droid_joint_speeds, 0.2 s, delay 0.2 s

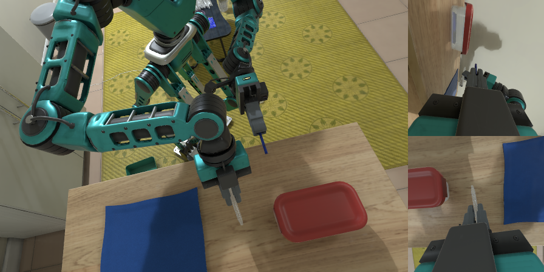R joints 68 64 -68 102 -123 87 -105, 510 -389 78, 33 -27 -91, -63 -78 0, 10. L joints 34 -5 -64 86 -30 -27 146, 487 -232 108, 70 -71 0, 0 0 100, 4. Torso joints 130. Camera 597 -480 600, -37 30 -88, 82 56 -15

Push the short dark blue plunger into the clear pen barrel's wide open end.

[0.22, -0.57, -0.03, -0.54, -0.09, 0.20, 0.06, 1.00, 0.00, 0.00, 0.00, 0.00, 0.00, 0.00, 0.00, 1.00, 0.000]
